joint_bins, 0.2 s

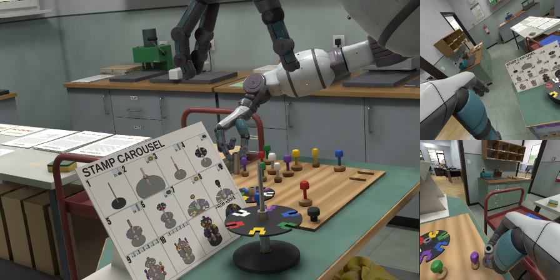R joints 92 43 -86 53 129 -53 -31, 873 -309 69, -23 42 -88, 87 49 0, 7, tips 21 37 153, 24 75 155, 9 54 92. L joints 32 74 34 111 79 -103 11, 511 605 489, 0 0 -100, -100 0 0, 119, tips 21 14 152, 30 -130 154, 6 -130 154. Torso joints 497. Base. Camera 241 1377 590, 38 -89 -25, -93 -37 -10

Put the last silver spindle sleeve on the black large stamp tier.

135 134 129 139 122 126 139 0 129 131 128 129 126 128 128 128 127 128 127 129 128 128 127 128 255 128 128 128 128 128 128 128 128 128 128 128 128 128
